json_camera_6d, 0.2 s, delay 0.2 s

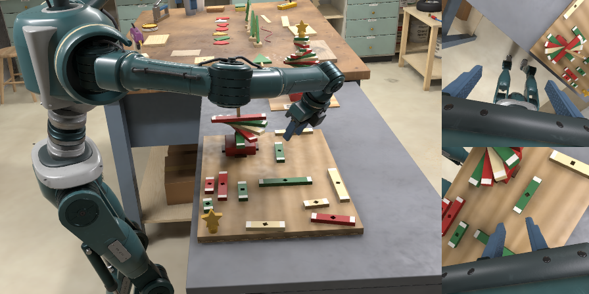R 195 -38 1289, -29 61 74, 73 -35 58, 36. L -107 -438 1443, 7 88 46, 44 39 -81, 110. Base. Camera 708, -7 -88 -47
{"right": {"position": [0.195, -0.038, 1.289], "rotation": [-0.613, -0.709, 0.349, 0.735, -0.350, 0.581], "gripper": 0.036}, "left": {"position": [-0.107, -0.438, 1.443], "rotation": [0.895, -0.258, 0.363, 0.441, 0.392, -0.808], "gripper": 0.110}, "base": [0.000, 0.000, 0.000]}

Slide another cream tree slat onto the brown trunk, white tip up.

{"right": {"position": [0.237, 0.005, 1.259], "rotation": [-0.404, -0.768, 0.496, 0.902, -0.245, 0.355], "gripper": 0.036}, "left": {"position": [-0.107, -0.438, 1.443], "rotation": [0.895, -0.258, 0.363, 0.441, 0.392, -0.807], "gripper": 0.110}, "base": [0.000, 0.000, 0.000]}
